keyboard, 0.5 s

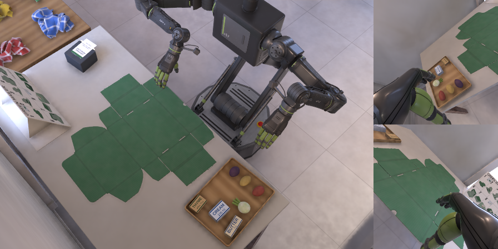R -63 1595 1176, -3 100 -5, -57 -6 -82, 96, tips 15 -12 123, 21 106 124, 4 106 125, -13 107 122, -28 104 102. L 341 1443 795, 0 100 0, 71 0 70, 96, tips 15 12 123, 21 -106 124, 4 -106 125, -13 -107 122, -28 -104 102. Base. Camera 2506, 1 87 50, 100 -1 0

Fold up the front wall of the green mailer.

R> a1 f7 w14 i2 e3 l2
